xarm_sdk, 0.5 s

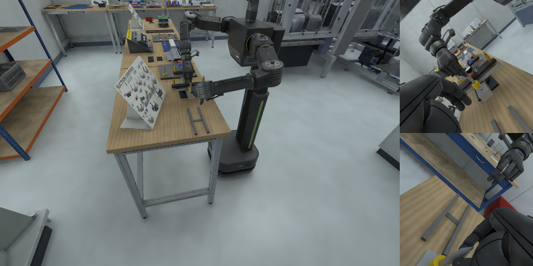R 448 113 1050, -1 1 -100, 4 100 0, 1, tips 13 29 104, 13 48 105, 5 38 53, -9 36 48, -18 35 43. L 445 355 1070, -1 -34 -94, -1 94 -34, 52, tips 13 -7 105, 20 -71 106, 6 -72 105, -9 -34 55, -18 -33 50. Base. Camera 655 1177 1595, -19 -71 -67, -97 23 2
right.set_servo_cartesian([448.1, 113.5, 1050.4, 179.7, -0.4, 177.7])
right.set_gripper_position(12)
right.move_thumb(12.9, 29.4, 104.4)
right.move_index(13.3, 48.4, 105.5)
right.move_middle(5.4, 38.0, 53.1)
right.move_ring(-8.5, 35.6, 47.5)
right.move_little(-18.3, 35.2, 42.9)
left.set_servo_cartesian([445.4, 355.3, 1069.9, -160.1, -0.4, -179.8])
left.set_gripper_position(548)
left.move_thumb(12.6, -7.0, 104.7)
left.move_index(19.7, -71.4, 105.6)
left.move_middle(5.8, -71.7, 105.4)
left.move_ring(-8.8, -34.2, 55.5)
left.move_little(-17.6, -33.0, 49.8)
base.move(0.0, 0.0, 0.0)

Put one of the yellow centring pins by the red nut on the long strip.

right.set_servo_cartesian([446.3, 113.5, 1049.3, 179.5, -1.1, 177.7])
right.set_gripper_position(0)
right.move_thumb(13.6, 39.0, 101.0)
right.move_index(15.2, 38.2, 101.4)
right.move_middle(5.3, 38.0, 53.0)
right.move_ring(-8.6, 35.4, 47.6)
right.move_little(-18.1, 35.2, 42.8)
left.set_servo_cartesian([445.3, 355.1, 1070.0, -160.1, -0.4, -179.8])
left.set_gripper_position(550)
left.move_thumb(12.7, -6.6, 104.7)
left.move_index(19.7, -71.6, 105.6)
left.move_middle(5.8, -71.8, 105.4)
left.move_little(-17.4, -33.0, 49.8)
base.move(0.0, -0.1, 0.0)
